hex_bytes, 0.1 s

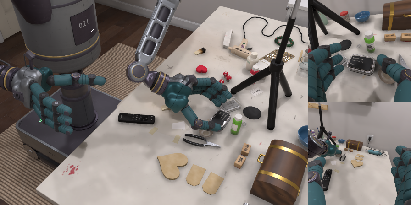R -228 660 726, 95 7 -29, -28 -15 -95, 202, tips 0 -119 232, 37 116 235, 0 116 235, -37 116 235. L 247 836 844, 89 44 -15, -27 23 -94, 103, tips 0 67 232, 37 -65 235, 0 -65 235, -37 -65 235. Camera 890, 0 68 73, 100 0 0

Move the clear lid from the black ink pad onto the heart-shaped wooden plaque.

8008008008008008000008008008008008008008008008008008008007F580980F8008008007C3800800800800800800800800800800800800
